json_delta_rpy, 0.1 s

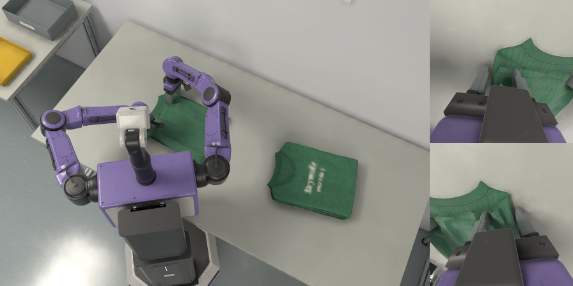R 606 -129 818, -11 8 -99, 78 -61 -14, 59. L 431 8 818, 10 -7 -99, 78 -61 12, 52. Base. Camera -557 -136 2582, 45 -8 -89, -16 -99 1

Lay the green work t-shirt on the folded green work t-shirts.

{"right": {"position": {"x": -1.5, "y": 1.1, "z": 0.0}, "grip": 0.55}, "left": {"position": {"x": 1.3, "y": -1.0, "z": -0.1}, "rotation": {"roll": -0.3, "pitch": -0.2, "yaw": 0.0}, "grip": 0.49}}
